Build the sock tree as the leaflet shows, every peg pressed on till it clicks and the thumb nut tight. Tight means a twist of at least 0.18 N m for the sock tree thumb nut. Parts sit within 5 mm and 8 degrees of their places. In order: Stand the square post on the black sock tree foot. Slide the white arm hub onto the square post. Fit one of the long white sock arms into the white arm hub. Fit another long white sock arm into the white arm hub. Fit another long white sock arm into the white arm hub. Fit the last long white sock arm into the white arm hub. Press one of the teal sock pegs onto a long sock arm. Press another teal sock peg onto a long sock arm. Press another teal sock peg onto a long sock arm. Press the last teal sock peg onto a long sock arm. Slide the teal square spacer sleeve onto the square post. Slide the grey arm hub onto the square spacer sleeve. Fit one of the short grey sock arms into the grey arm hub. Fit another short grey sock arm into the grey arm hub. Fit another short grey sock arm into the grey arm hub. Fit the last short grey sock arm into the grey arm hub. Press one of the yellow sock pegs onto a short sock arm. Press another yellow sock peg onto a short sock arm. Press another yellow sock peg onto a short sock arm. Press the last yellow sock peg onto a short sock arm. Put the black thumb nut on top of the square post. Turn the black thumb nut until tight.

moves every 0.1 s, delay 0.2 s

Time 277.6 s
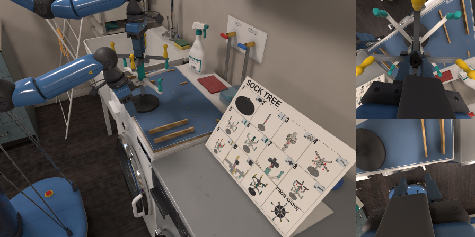C538 R454653458523597512545500411044e369610418 L459618506500600500530500595028e380570507

L500500500500555500500
L500500501500556500500
L500500501500556499500
L500500501500556499500
L500500500500556500500
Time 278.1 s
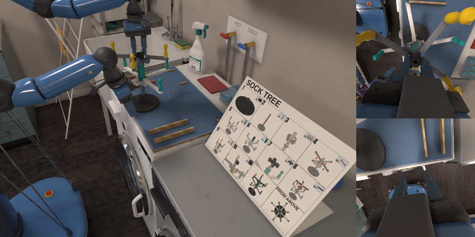C538 R454653458523597512545500411044e369610418 L459618506500600500598500521028e380570507

L500500500500556500500
L500500500500556499500
L500500500500556500500
L500500500500556500500
L500500500500556500500
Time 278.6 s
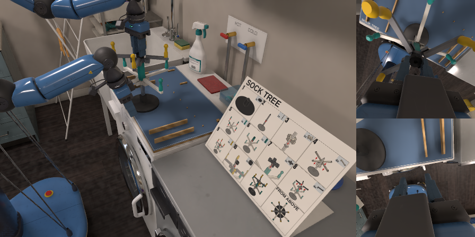C538 R454653458523597512545500411044e369610418 L459618506500600500565500424028e380571507

L500500500500555500500
L500500500500555500500
L500500500500556500500
L500500500500556499500
L501500500500556499500
